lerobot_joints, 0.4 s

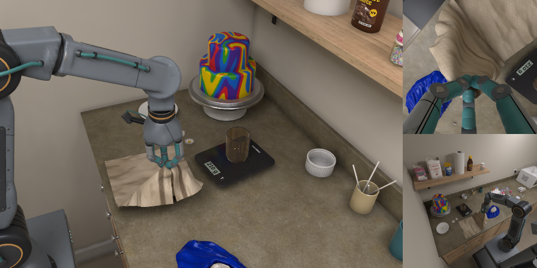R joints -6 8 109 -16 73 -33, 447 60 206, 0 7 -100, 96 29 2, 0, tips 0 -4 148, 3 6 149, -11 4 147. Torso joints 530. Camera 253 -604 844, 32 71 -62, 92 -40 1
{"j1.pos": -6.1, "j2.pos": 8.4, "j3.pos": 108.9, "j4.pos": -15.8, "j5.pos": 73.2, "j6.pos": -33.3, "grip.pos": 0, "thumb_x.pos": 0.0, "thumb_y.pos": -3.7, "thumb_z.pos": 148.1, "index_x.pos": 3.1, "index_y.pos": 5.6, "index_z.pos": 148.7, "middle_x.pos": -11.2, "middle_y.pos": 4.2, "middle_z.pos": 146.9, "t1.pos": 530.0}

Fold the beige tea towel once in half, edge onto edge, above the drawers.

{"j1.pos": -7.3, "j2.pos": 8.2, "j3.pos": 108.2, "j4.pos": -16.2, "j5.pos": 74.1, "j6.pos": -31.3, "grip.pos": 28, "thumb_x.pos": 0.0, "thumb_y.pos": 25.3, "thumb_z.pos": 127.6, "index_x.pos": -30.0, "index_y.pos": -17.4, "index_z.pos": 116.0, "middle_x.pos": 21.2, "middle_y.pos": -12.2, "middle_z.pos": 120.5, "t1.pos": 530.0}
